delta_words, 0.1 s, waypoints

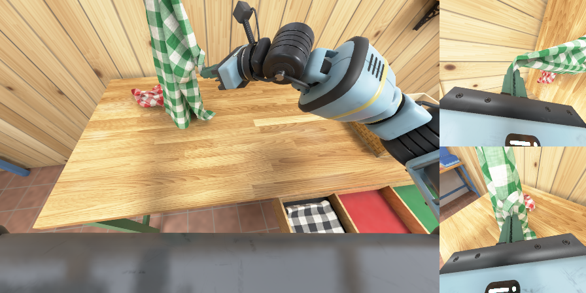R -34 209 388, -73 43 53, 55 -8 83, 2. L -151 -46 409, 0 50 86, 0 86 -50, 2. Base. Head 0 55. Camera 1245, 0 82 57, 100 0 0

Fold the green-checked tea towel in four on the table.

R left 25 down 15 near 1 tipnear 2 tipleft 5 close 2 L up 1 near 1 tipaway 0 close 2 B500500500 E499500
